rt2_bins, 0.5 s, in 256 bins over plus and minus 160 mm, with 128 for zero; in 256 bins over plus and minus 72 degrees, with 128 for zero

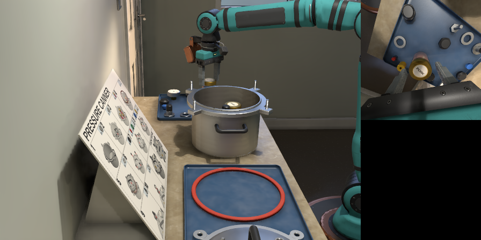R 571 -346 959, 0 0 -100, 77 63 0, 72. Camera 820 1115 1439, -9 -91 -40, -100 9 0

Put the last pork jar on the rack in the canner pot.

0 128 128 128 127 128 128 180
